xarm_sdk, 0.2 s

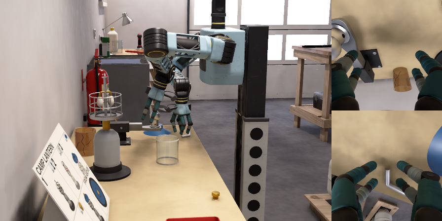R 202 -111 41, 0 0 -100, 52 -86 0, 34, tips 19 -25 131, 19 25 131, -19 25 131, -19 -25 132. L 358 42 151, 34 -3 -94, 10 99 0, 99, tips 19 58 131, 19 -57 131, -19 -57 132, -19 57 131. Base. Camera 369 1998 614, -4 -97 -22, -100 4 0
right.set_servo_cartesian([201.7, -111.1, 41.4, -179.9, 0.3, 31.1])
right.set_gripper_position(256)
right.move_thumb(18.6, -24.5, 131.0)
right.move_index(18.6, 25.3, 131.4)
right.move_middle(-18.6, 25.3, 131.4)
right.move_ring(-18.6, -25.3, 131.6)
left.set_servo_cartesian([358.2, 42.2, 151.0, 179.9, 19.8, 174.2])
left.set_gripper_position(752)
left.move_thumb(18.7, 57.5, 131.2)
left.move_index(18.6, -57.4, 131.2)
left.move_middle(-18.6, -57.3, 131.5)
left.move_ring(-18.6, 57.5, 131.1)
base.move(0.0, 0.0, 0.0)

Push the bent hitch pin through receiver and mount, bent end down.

right.set_servo_cartesian([202.5, -111.4, 29.1, -179.9, 0.2, 31.0])
right.set_gripper_position(124)
right.move_thumb(18.6, -14.5, 129.0)
right.move_index(18.6, 11.3, 127.5)
right.move_middle(-18.6, 11.3, 127.5)
right.move_ring(-18.6, -12.3, 127.6)
left.set_gripper_position(750)
left.move_thumb(18.7, 56.9, 131.2)
left.move_index(18.6, -56.9, 131.2)
left.move_middle(-18.6, -57.4, 131.5)
left.move_ring(-18.6, 57.7, 131.1)
base.move(0.1, 0.0, 0.0)
